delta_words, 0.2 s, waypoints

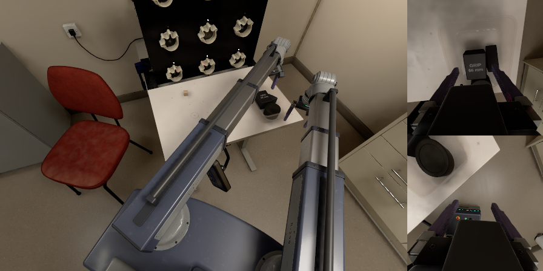R 431 687 525, 0 100 0, 90 0 -44, 80. L 329 687 749, 0 100 0, 96 0 28, 80. Camera 1514, 0 84 55, 100 0 0

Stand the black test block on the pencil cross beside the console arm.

R down 5 L down 5 tipaway 0
